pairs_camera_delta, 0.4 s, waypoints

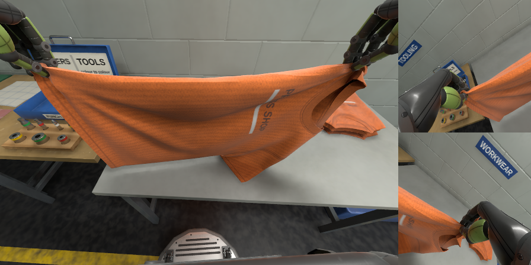R 312 -139 287, -1 53 85, -6 -85 53, 0, tips 15 42 122, 20 57 126, 4 55 125, -13 50 122, -28 52 109. L -282 -112 264, -1 53 84, 5 84 -53, 0, tips 12 -47 121, 22 -55 126, 2 -56 126, -12 -49 122, -28 -51 109. Base. Head -3 48. Camera 1323, 0 -67 -74

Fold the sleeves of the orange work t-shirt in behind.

R: position x=+0 y=+0 z=+0 rotation rx=-0.1 ry=+0.1 rz=+0.0 thumb thumb_x=+5 thumb_y=+31 thumb_z=-18 index index_x=+0 index_y=-22 index_z=-10 middle middle_x=+1 middle_y=-11 middle_z=-6 ring ring_x=+0 ring_y=+0 ring_z=+0 little little_x=+0 little_y=+1 little_z=+0 | L: position x=+0 y=+0 z=+0 thumb thumb_x=+8 thumb_y=-29 thumb_z=-17 index index_x=-3 index_y=+21 index_z=-10 middle middle_x=+3 middle_y=+12 middle_z=-6 ring ring_x=+0 ring_y=-1 ring_z=+0 little little_x=+0 little_y=+0 little_z=+0 | base forward=-12 left=-6 turn_left=-6.7
